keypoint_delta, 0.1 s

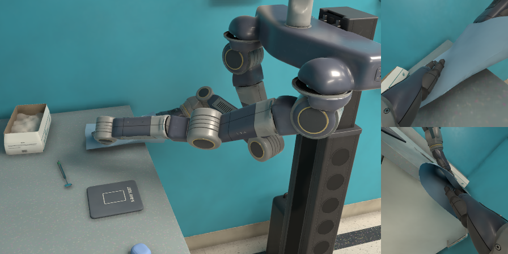R -108 754 1334, -38 92 -10, -89 -39 -23, 30, tips 55 104 75, 27 143 97, 4 154 102, -18 145 98, -40 120 88. L -258 738 1219, -2 97 24, 28 24 -93, 30, tips 56 -104 74, 26 -143 97, 5 -154 101, -18 -145 97, -39 -121 88. Camera 1584, 1 46 89, 100 -1 0

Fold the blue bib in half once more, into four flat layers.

R499503500501499499509504501t501500500i501499501m500494506r499498502l500501498 L500500501501499501504502493t500500500i500500500m498504504r500501500l500498497
